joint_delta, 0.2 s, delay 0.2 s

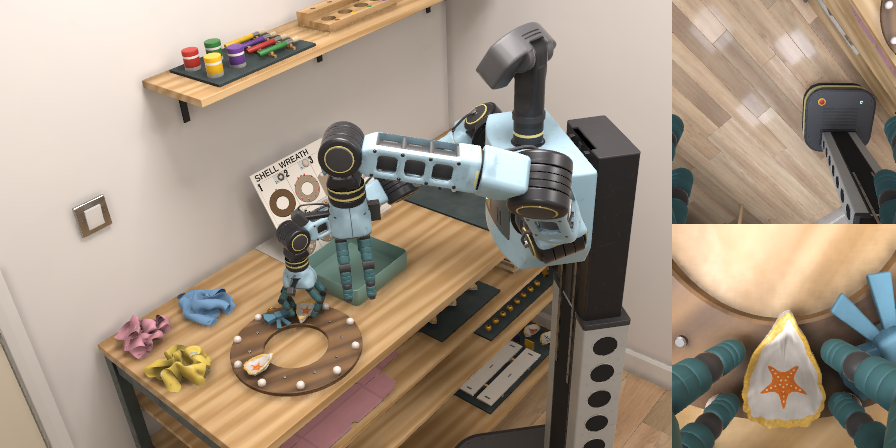R joints 52 18 -55 55 50 -84 43, 573 -179 42, 0 0 -100, 96 -27 0, 42, tips 19 -29 130, 19 29 131, -19 36 131, -19 -36 131. L joints -17 141 28 76 -43 102 -78, 452 357 524, 0 0 -100, 0 -100 0, 112, tips 19 66 131, 19 -66 131, -19 -66 131, -19 66 131. Torso joints 772. Base. Camera 495 1372 1242, -2 -85 -53, -99 8 -10

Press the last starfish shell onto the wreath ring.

R513518513548507455515513t500495500i500507500m500499500r500501500 B500500500
